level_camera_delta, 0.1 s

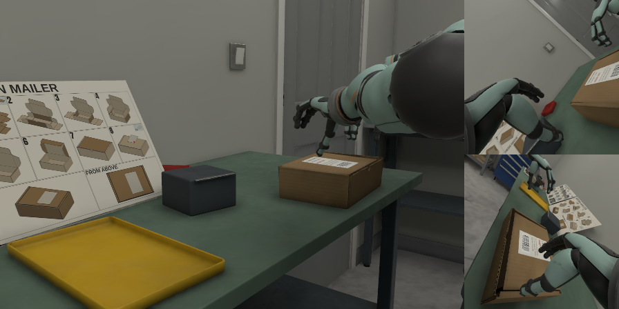R 327 147 1074, -10 99 -5, -91 -11 -41, 62, tips 12 2 105, 19 77 106, 2 76 106. L 153 116 842, -25 82 52, 36 58 -73, 65, tips 12 -1 105, 18 -78 106, 4 -78 105. Base. Camera 276, 0 18 98, 100 0 0

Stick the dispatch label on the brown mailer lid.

R526476551499503503508t501496499i499504499m501505499 L500500500500500500505t500503500i500498500m500497500 B500500500
